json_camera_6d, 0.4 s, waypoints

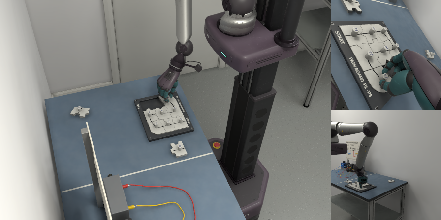R 17 -56 1871, -1 67 75, -65 56 -51, 3, tips 14 36 124, 19 64 125, 7 43 74, -10 40 66, -21 39 60. Camera 1378, 0 -68 -74
{"arm": {"position": [0.017, -0.056, 1.871], "rotation": [0.759, 0.488, -0.431, -0.651, 0.564, -0.508], "gripper": 0.003, "thumb": [0.014, 0.036, 0.124], "index": [0.019, 0.064, 0.125], "middle": [0.007, 0.043, 0.074], "ring": [-0.010, 0.040, 0.066], "little": [-0.021, 0.039, 0.060]}}

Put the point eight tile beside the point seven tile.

{"arm": {"position": [-0.013, -0.080, 1.837], "rotation": [0.759, 0.488, -0.431, -0.651, 0.564, -0.508], "gripper": 0.015, "thumb": [0.015, 0.025, 0.125], "index": [0.016, 0.068, 0.126], "middle": [0.007, 0.043, 0.074], "ring": [-0.011, 0.040, 0.066], "little": [-0.021, 0.039, 0.060]}}
